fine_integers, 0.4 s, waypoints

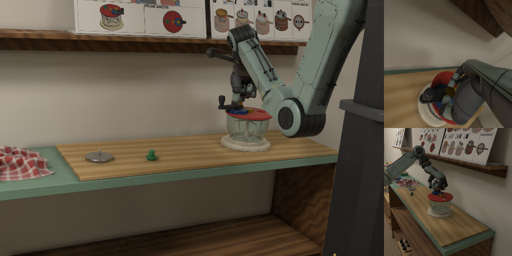R 589 -55 970, 0 0 -100, 69 -72 0, 10, tips 23 35 128, 24 76 130, 8 52 78, -13 50 70. Camera -775 794 1303, 86 -43 -25, -43 -90 7
58910,-5471,97035,-29138,-11660,-85,991,2269,3505,12824,2355,7588,13014,828,5226,7791,-1319,4952,6991

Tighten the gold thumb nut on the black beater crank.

58844,-5484,97031,-29371,-11230,42,1176,2270,3403,12826,2358,7646,13075,828,5286,7839,-1320,4976,7058
